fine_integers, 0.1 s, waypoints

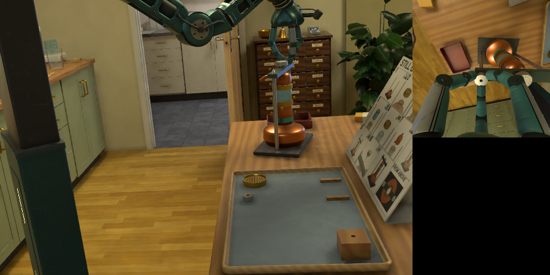R 649 -54 261, 0 0 -100, -99 -13 0, 20, tips 0 -19 152, 16 9 152, -16 9 152. Base. Camera -284 -1184 484, 46 83 -30, 86 -50 -9
64923,-5408,26128,-23618,20699,60,2032,0,-1871,15151,1599,923,15206,-1577,910,15175,0,0,0

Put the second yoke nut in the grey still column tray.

64947,-5409,26171,-28157,13969,14,545,0,-1047,14787,249,123,14575,-358,200,14588,34,1,-2
